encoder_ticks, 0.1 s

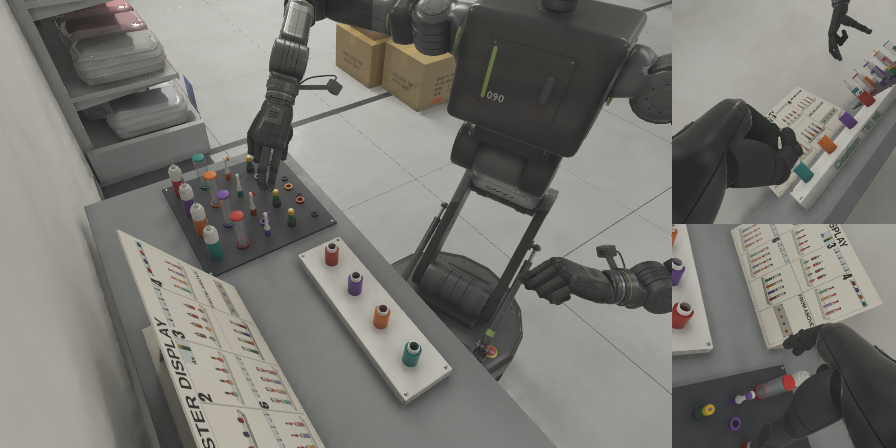R joints 68 90 -70 124 71 -45 14, 420 -352 179, 14 -6 -99, 90 43 10, 96, tips 15 -12 123, 23 106 124, 6 106 125, -10 40 66, -21 39 60. L joints 7 77 -49 121 38 28 1, 351 176 106, 55 -57 -61, -25 59 -77, 0, tips 35 -65 102, 21 -42 64, 6 -40 64, -10 -38 59, -22 -37 55. Torso joints 278. Base. Camera 916 159 741, -57 -40 -72, -59 80 2
2817,3069,1252,3456,2858,1537,2204,96,15,-12,123,23,106,124,6,106,125,-10,40,66,-21,39,60,2126,2923,1486,3426,2478,2366,2061,0,35,-65,102,21,-42,64,6,-40,64,-10,-38,59,-22,-37,55,278,0,0,2048

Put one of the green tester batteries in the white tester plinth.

2813,3074,1252,3457,2899,1499,2242,96,15,-12,123,23,106,124,5,106,125,-10,40,67,-21,39,60,2126,2923,1486,3426,2478,2366,2061,0,35,-65,101,21,-42,64,6,-40,64,-10,-38,59,-22,-37,55,278,0,0,2048
